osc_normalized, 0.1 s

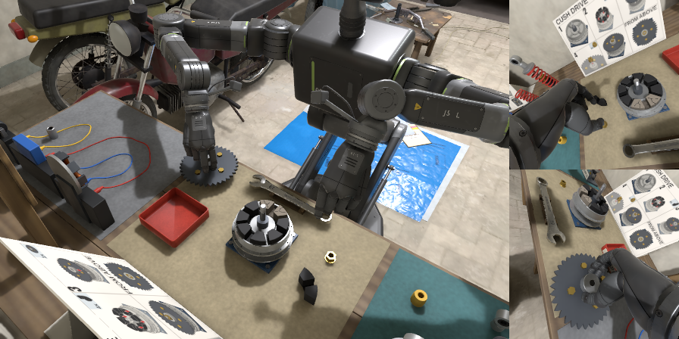R 481 -163 46, 0 0 -100, 71 70 0, 38, tips 16 13 125, 25 65 126, 6 67 125, -10 43 56, -22 42 51. L 523 183 157, 3 -13 -99, -99 -17 -1, 19, tips 15 -23 125, 15 -71 126, 6 -43 74, -10 -40 66, -22 -39 59. Base. Camera 976 347 713, -57 -42 -70, -59 81 0

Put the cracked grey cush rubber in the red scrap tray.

[0.001, -0.003, -0.001, 0.000, 0.000, 0.000, -0.12, -0.003, -0.012, -0.003, -0.003, 0.048, -0.004, 0.000, 0.038, 0.000, 0.000, -0.004, 0.010, -0.001, -0.003, 0.010, 0.014, -0.111, -0.003, -0.059, -0.016, 0.087, 0.60, 0.000, 0.000, 0.000, 0.000, 0.000, 0.000, 0.000, 0.000, 0.000, 0.000, 0.000, 0.000, 0.000, 0.000, 0.000, 0.000, 0.000, 0.000]
